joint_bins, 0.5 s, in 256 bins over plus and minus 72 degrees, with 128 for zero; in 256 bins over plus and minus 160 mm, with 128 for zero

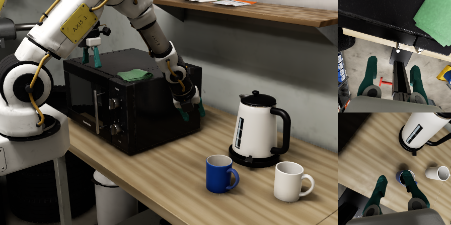R joints 13 38 13 107 26 5 -79, 564 -167 1092, 52 13 -84, 66 -68 31, 34. L joints 12 23 1 103 -1 54 -10, 467 254 1185, 0 0 -100, 0 -100 0, 72. Torso joints 847. Camera -245 -1018 1552, 60 71 -36, 77 -64 0

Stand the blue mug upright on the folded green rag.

140 157 132 112 146 120 114 121 128 128 128 128 128 128 128 255 129
